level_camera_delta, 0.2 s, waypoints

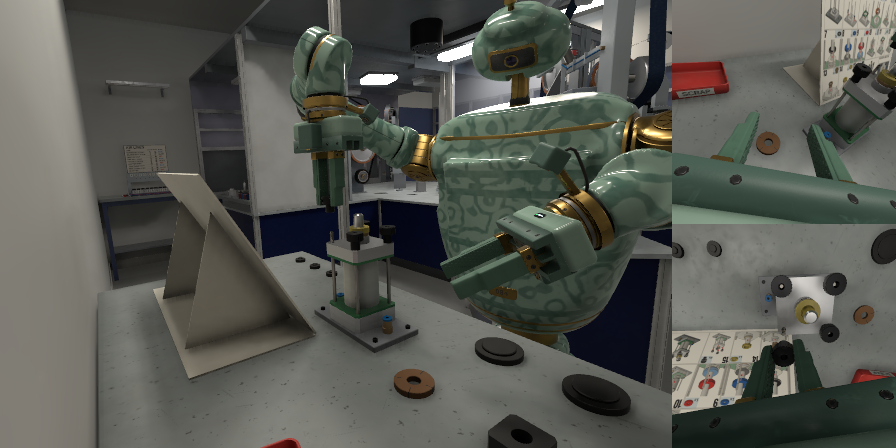R -13 60 569, -1 100 -1, 70 -1 -71, 22. L 134 139 393, -89 44 10, 12 0 99, 57. Base. Camera 1125, -1 18 98, 100 5 0

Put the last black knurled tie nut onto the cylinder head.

R500504500500500500478 L500500500 B500500500
